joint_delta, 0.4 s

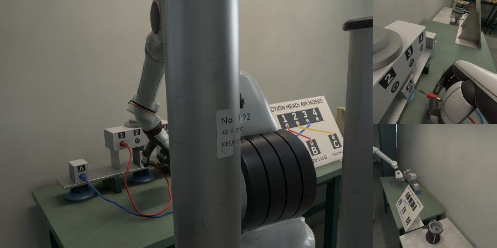R joints 8 43 85 -52 39 112, 800 -160 85, 40 21 -89, 5 -98 -20, 1, tips 26 50 154, 26 79 157, 9 65 88, -15 61 78, -32 60 71. Torso joints 538. Base. Camera -255 278 490, 86 -47 -21, -49 -87 -4

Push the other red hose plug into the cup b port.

R498527449523516456499t502512495i502488494m500500500r500500500l500500500 B500500500
